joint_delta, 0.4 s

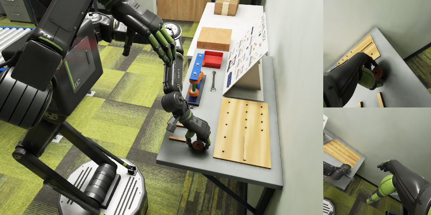R joints 126 37 -70 102 -87 109 -114, 405 -136 1281, 0 0 -100, 100 0 0, 96, tips 15 -12 123, 21 106 124, 4 106 125, -13 107 122, -28 104 102. L joints 86 12 -112 89 45 -65 96, 535 -6 818, 0 0 -100, -100 -1 0, 26, tips 15 -18 125, 15 -75 126, 6 -44 66, -10 -41 59, -21 -40 53. Torso joints 402. Base. Camera 596 -657 1599, -22 71 -67, 96 27 -3

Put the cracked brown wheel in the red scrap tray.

R500500500500500500500500 L549516514536546480484485t501490499i501510499m500499496r500499498l500499498 B500500500
